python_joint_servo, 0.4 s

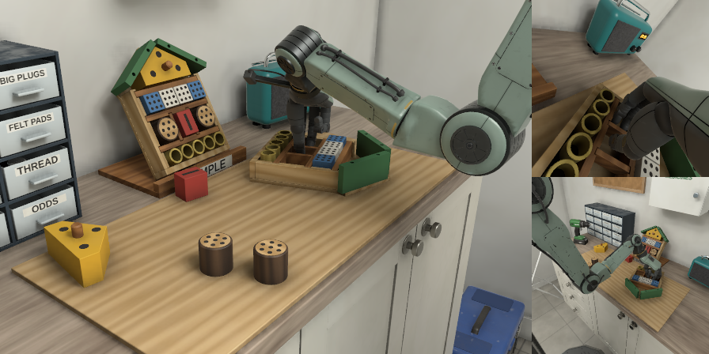R joints -2 13 98 -36 -94 62, 612 -91 52, 2 -2 -100, 39 -92 3, 17, tips 19 38 148, 31 74 150, 9 73 150, -13 49 76. Torso joints 776. Base. Camera -59 805 469, 60 -69 -40, -76 -65 0
arm.servo_j([-0.042, 0.230, 1.702, -0.620, -1.637, 1.081])
arm.gripper.move(0.017)
arm.move_thumb(0.019, 0.038, 0.148)
arm.move_index(0.031, 0.074, 0.150)
arm.move_middle(0.009, 0.073, 0.150)
arm.move_ring(-0.013, 0.049, 0.076)
torso.move(0.776)
base.move(0.000, 0.000, 0.000)

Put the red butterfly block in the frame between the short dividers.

arm.servo_j([-0.045, 0.242, 1.743, -0.623, -1.679, 1.050])
arm.gripper.move(0.031)
arm.move_thumb(0.019, 0.030, 0.148)
arm.move_index(0.031, 0.083, 0.150)
arm.move_middle(0.009, 0.082, 0.150)
arm.move_ring(-0.013, 0.049, 0.079)
